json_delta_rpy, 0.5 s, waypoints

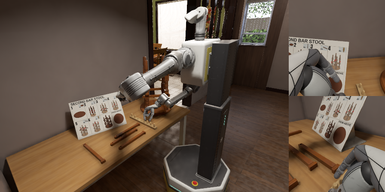R 396 165 659, -16 55 -82, 94 33 3, 13, tips 15 30 134, 17 72 136, 7 47 80, -11 44 71. L 464 318 885, 5 -57 -82, -100 -9 0, 13, tips 15 -30 134, 17 -72 135, 7 -47 80, -11 -43 71. Base. Camera -406 1141 1411, 60 -70 -39, -77 -63 -4

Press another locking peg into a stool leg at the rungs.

{"right": {"position": {"x": 0.6, "y": -1.1, "z": -17.2}, "rotation": {"roll": -0.1, "pitch": -0.1, "yaw": -0.1}, "grip": 0.12, "thumb": {"thumb_x": 0.4, "thumb_y": 0.0, "thumb_z": 0.1}, "index": {"index_x": -0.7, "index_y": 0.5, "index_z": -0.9}, "middle": {"middle_x": -0.1, "middle_y": 0.2, "middle_z": 0.1}, "ring": {"ring_x": 0.0, "ring_y": -0.2, "ring_z": -0.6}}, "left": {"position": {"x": 0.1, "y": -0.2, "z": 0.0}, "thumb": {"thumb_x": -0.1, "thumb_y": 0.5, "thumb_z": -0.1}, "index": {"index_x": -0.1, "index_y": 0.4, "index_z": 0.0}, "middle": {"middle_x": -0.2, "middle_y": -0.1, "middle_z": -0.1}, "ring": {"ring_x": 0.0, "ring_y": -0.1, "ring_z": -0.6}}}
